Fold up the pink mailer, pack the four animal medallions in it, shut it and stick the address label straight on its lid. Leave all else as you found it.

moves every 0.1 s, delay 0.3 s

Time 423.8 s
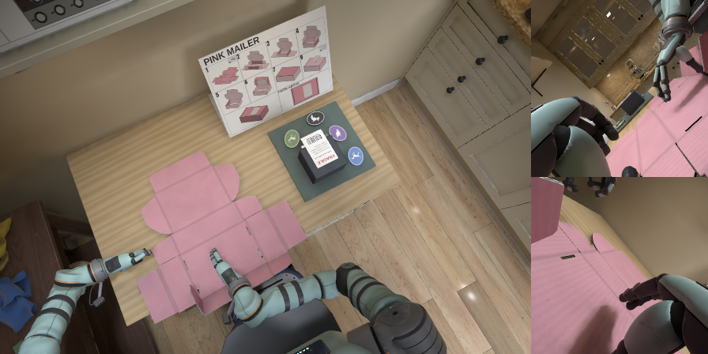C574 R461760248481595526444468576081t512485601i518589604m504590605e555738237 L406749255553581527428559463021t513484590i514438592m505463562e385676191

hold
R501501500501500501500
hold
hold
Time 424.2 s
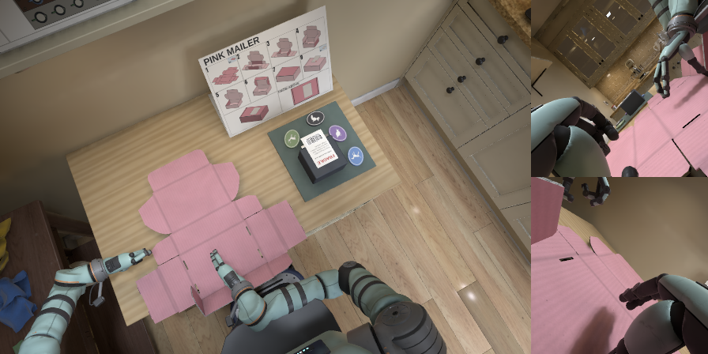C574 R461760247476592532445460573081t512485600i518589604m504590605e557738238 L406749255553581527428559463021t513484590i514438592m505463562e385676191

L502499500
L502502500500500501500
L503505500
R502501500 L505508500499500502500
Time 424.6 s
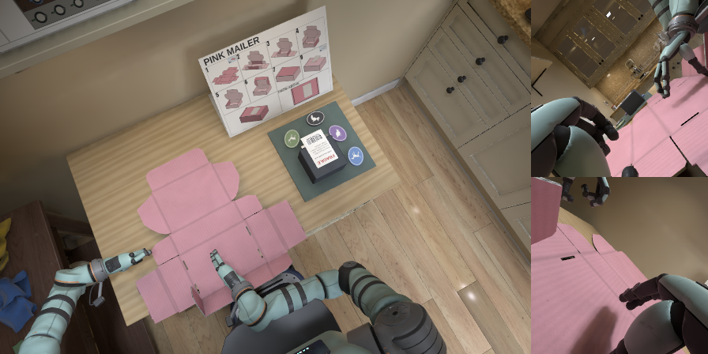C574 R461760247476592532445460573081t512485600i518589604m504590605e557738238 L406749255553581527428559463021t513484590i514438592m505463562e385676191

L505509500499500503500
R501501501 L506510501499500503500
R501501501 L506511501498500503500
L505511500
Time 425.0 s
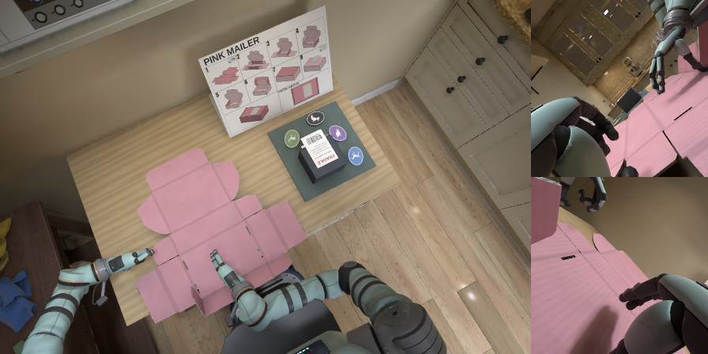C574 R461760247476592532445460573081t512486600i518589604m504590605e557738238 L407752255551582526427557463021t513484590i514438592m505463562e386677192

L505511500499500502500
R501502501 L505509501
L503507501
Rt500501500
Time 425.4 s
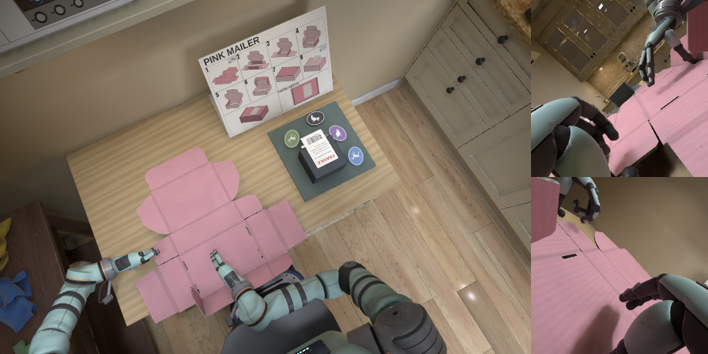C574 R461760247476592532445460573081t512485600i518589604m504590605e557738238 L409758256548584524425554462021t513484590i514438592m505463562e387680193

L502500500
hold
hold
L504498501e501498504
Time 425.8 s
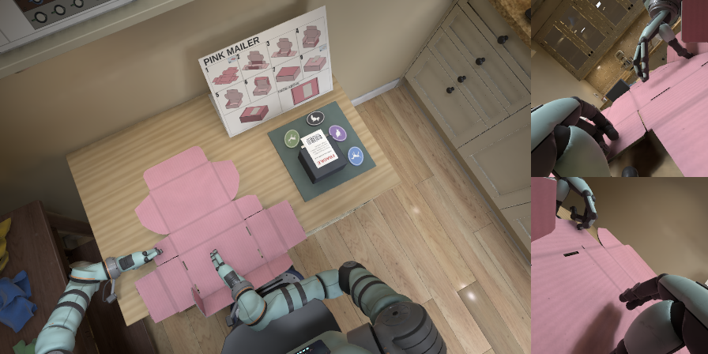C574 R461760247476592532445460573081t512485600i518589604m504590605e557738238 L409761256548585524425553462021t513484590i514438592m505463562e388683194

L507498502
L509498503
L509498504
L509498504
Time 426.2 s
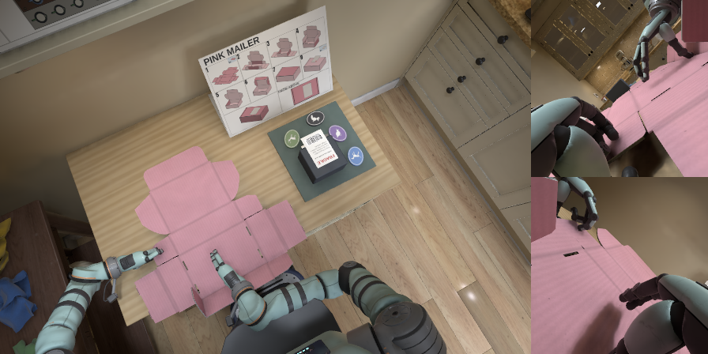C574 R461760247476592532445460573081t512485599i518589604m504590605e557738238 L410761257548585524425553462021t513484590i514438592m505463562e388682195

L509498504
L508498504
L507499503
L505499501
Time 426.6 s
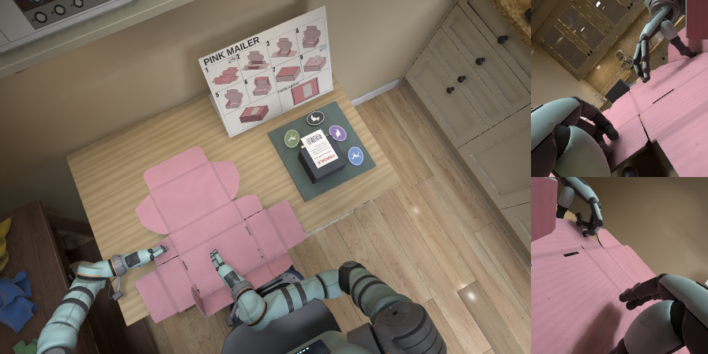C574 R461760247476592532445460573081t512485599i518589604m504590605e557738238 L414761258547585524425553462021t513484590i514438592m505463562e388682196

hold
hold
R501500501499500499500
R501499502497500498500
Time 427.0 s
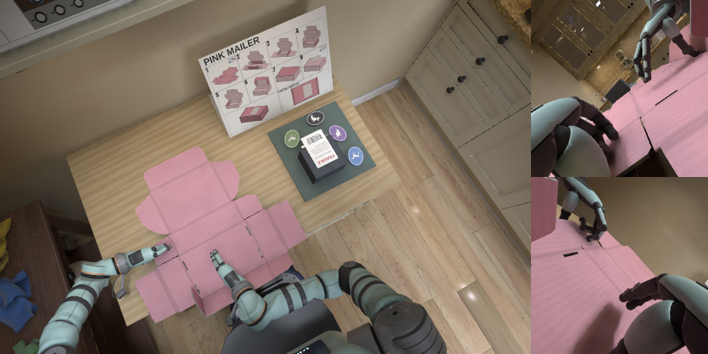C574 R461760247476592532445460573081t512485599i518589604m504590605e557738238 L416761259548585524425553462021t513484590i514438592m505463562e389682197

R501499502495500496500
R500499503493500494500
R498499504491500493500
R498499504490500492500e488498499
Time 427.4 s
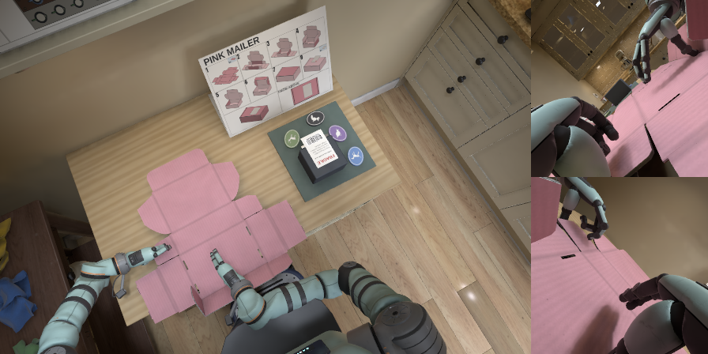C574 R461760248478593529444464575081t513485600i518589604m504590605e556738238 L416761259548585524425553462021t513484590i514438592m505463562e389682197

R499500503489500492500t499501500
R498501503489500492500t499502502 Lt501499500
R499502503489500492500t500503503
R499502502490500492500t501503503
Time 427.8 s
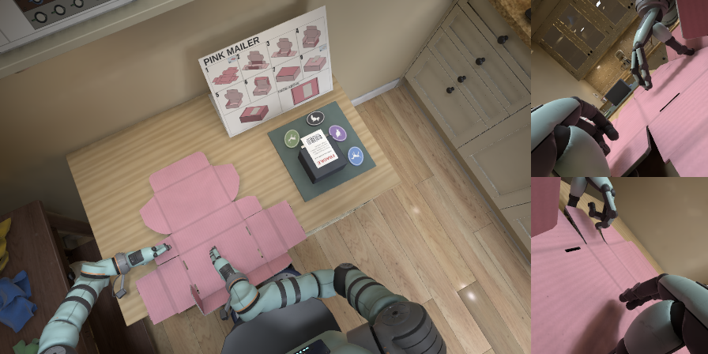C574 R461761249489598515441482579081t513485600i518589604m504590605e553738237 L416761259548585524425553462021t513484590i514438592m505463562e389682197

R500502501493500494500m500499500
R501501500496500496500 Lt500499500
R502500500498500498500
hold
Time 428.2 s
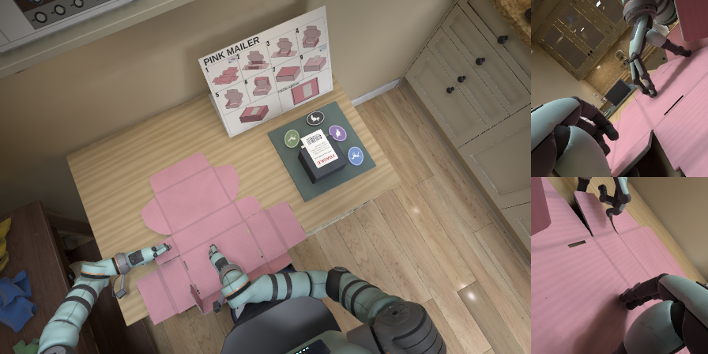C574 R460762250501600499440502580081t512489603i518589604m504590605e547737234 L416761259548585524425553462021t514484591i514438592m505463562e389682197

hold
Rm499498501
Lt499499500
Rm499497501
R501502499
R501504499m498497501 Lt500499499
R502505499m499497501
R502505500
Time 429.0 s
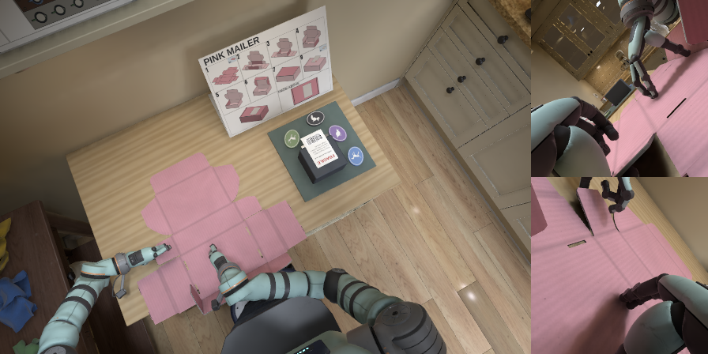C574 R460762250503600497440505580081t513489603i518589604m504591605e545737234 L416761259548585524425553462021t514484591i514438592m505463562e389682197

Rm500496501
hold
Rm500495502
hold
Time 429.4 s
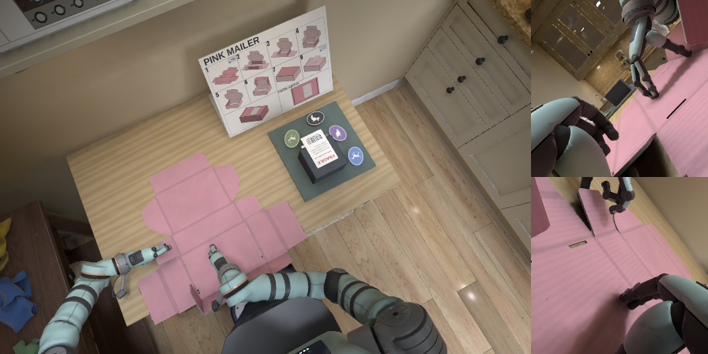C574 R460763250502600498440503580081t513489603i518589604m503591604e546737234 L416761259548585524425553462020t513484590i514438592m505463562e389682197

hold
L502494499500499501500
L504489499499497502500
L507485501498498503500
Rm500495502 L509483504498500504500
Rm501495503 L511484507498500504500
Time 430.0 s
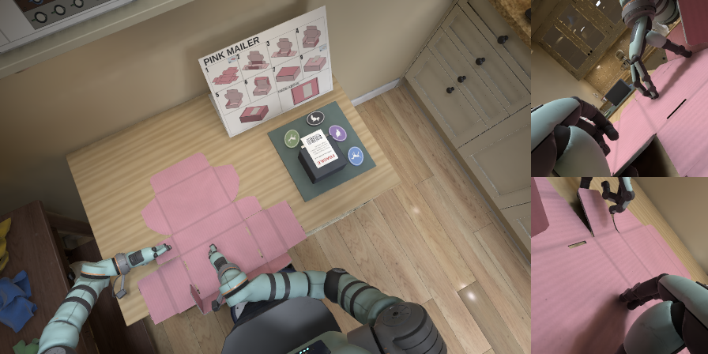C574 R460763250502600498440503580081t513489603i518589604m503590604e546737234 L416760259547585524425553461020t513483590i514438592m505463562e388681196

L514486509498500504500
L516488509497500504500
Rm500494502 L518491509497500505500
L519495509497500505500
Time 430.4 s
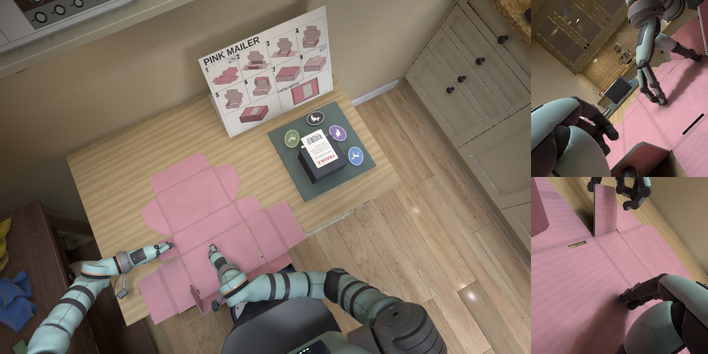C574 R460763250502600498440503580081t513489603i518589604m503591605e546737234 L419754261542588523423548458020t514483590i514438592m505463562e387673196

L519498509497500505500
L519501509498500504500
L519503510498500504500
Rm501494501 L519506509498500504500
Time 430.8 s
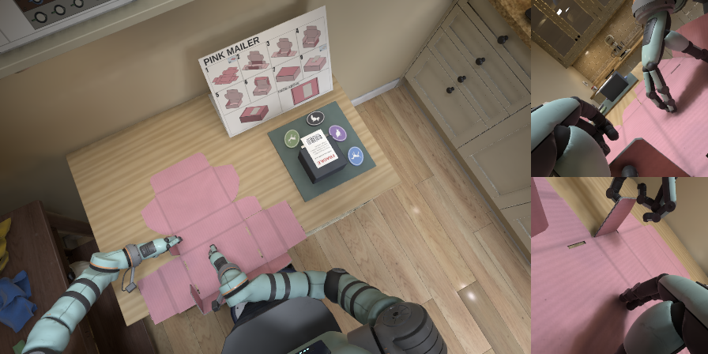C574 R460762250502600498440503580081t513489603i518589604m503590606e546737234 L426751264535592519419540456020t514483590i514438592m505463562e388668199

L517507508498500504500t500500501
L514508507498500504500
L511509506498500504500
L509508504498500503500
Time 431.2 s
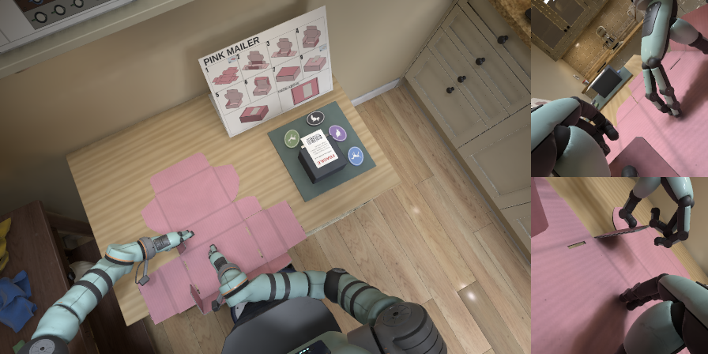C574 R460762250502600498440503580081t513489603i518589604m503590605e546737234 L434754268530594516417534455020t513483590i514438592m505463562e391667205

L507507503499500503500
Rm500494502 L504505502
L502503501
Lt500501499
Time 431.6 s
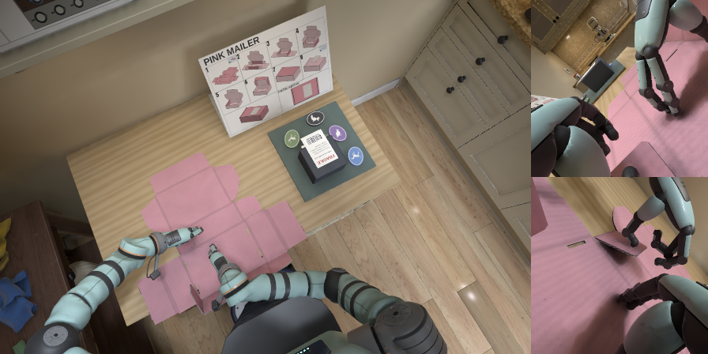C574 R460763250502600498440503580081t513489603i518589604m504590605e545737234 L439758271525596513416528454020t513484591i514438592m505463562e395668210

hold
hold
hold
Rm500493502 L498495498499500501500
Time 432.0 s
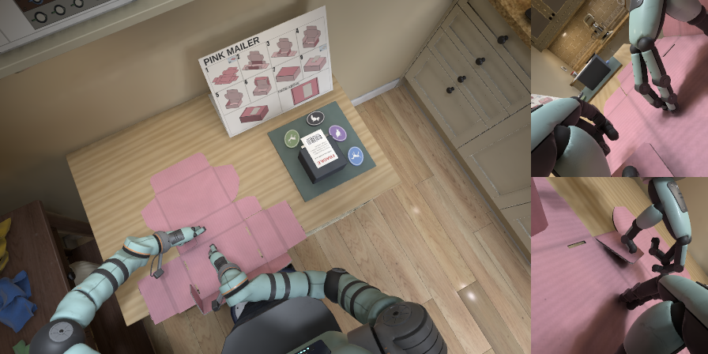C574 R460763250502600498440503580081t513489603i518589604m504590605e545737234 L440760271523596513415526454020t513483591i514438592m505463562e396670211

L495490496
L493488495499500502500
L490487494498500503500
Rm500493503 L487487492497500504500t501500501
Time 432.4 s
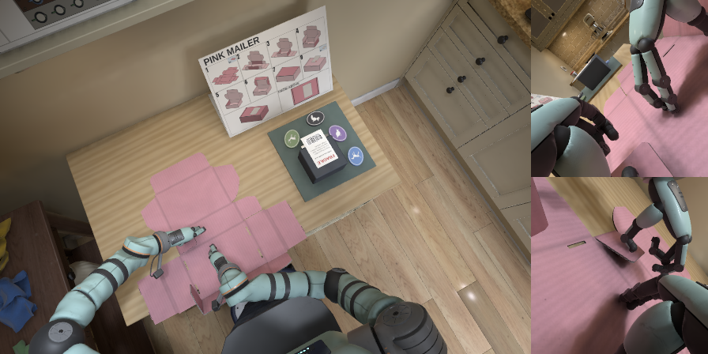C574 R460763250502600498440503580081t513489603i518589604m503590605e545737234 L439759271522597512415526454021t513484590i514438592m505463562e395669211

L485489491497500505500
L484491492497500506500t500499501e502480501
L483493493496500506500
L485493494496500506500t499500500
